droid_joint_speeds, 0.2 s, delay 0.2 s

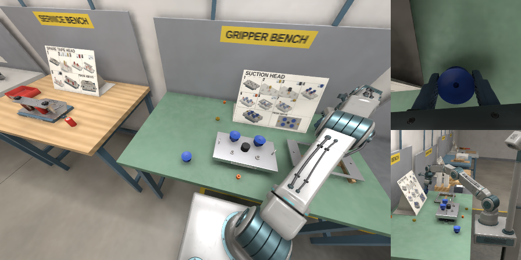R joints 31 58 -11 44 16 73 -40, 659 -397 55, 15 0 -99, 0 -100 0, 47. Torso joints 400. Base. Head 14 49. Camera -1 169 589, 64 16 -75, 25 -97 0

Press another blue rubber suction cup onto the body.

[-0.21, -0.61, -0.10, 1.00, 0.02, -0.37, -0.06, 0.67, 0.001, 0.000, 0.000, 0.00, 0.00, 0.00]
